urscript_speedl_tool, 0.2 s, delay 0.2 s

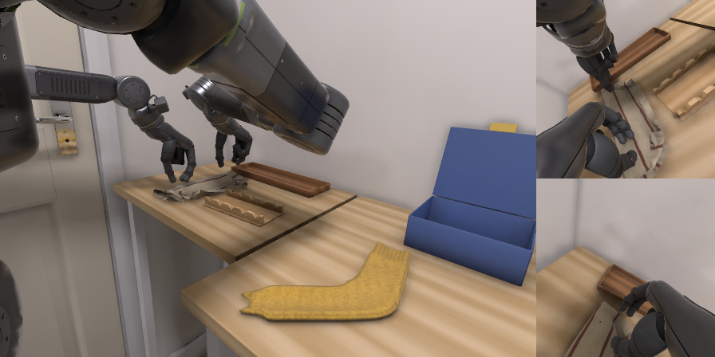R -103 208 811, -15 98 14, 68 0 74, 38, tips 15 21 125, 24 73 125, 6 73 125, -10 41 66, -21 39 60. L -215 226 708, -1 99 -12, -68 -9 -73, 16, tips 15 -32 124, 24 -62 125, 6 -62 125, -10 -40 66, -22 -39 59. Base. Camera 273, 1 30 95, 100 -3 0

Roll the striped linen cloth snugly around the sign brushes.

speedl(in_tool([-0.015, 0.000, 0.004, -0.01, -0.10, 0.00]), a=5) # right
rq_move(155) # right
set_thumb([0.000, 0.000, 0.000]) # right
set_index([0.000, 0.000, 0.000]) # right
set_middle([0.000, 0.000, 0.000]) # right
set_ring([0.000, 0.000, 0.000]) # right
set_little([0.000, 0.000, 0.000]) # right
speedl(in_tool([0.011, 0.005, 0.004, 0.00, 0.00, 0.00]), a=5) # left
rq_move(207) # left
set_thumb([0.000, 0.009, 0.000]) # left
set_index([0.000, -0.010, 0.000]) # left
set_middle([0.000, -0.010, 0.000]) # left
set_ring([0.000, 0.000, 0.000]) # left
set_little([0.000, 0.000, 0.000]) # left
set_base([0.000, 0.000, 0.00])
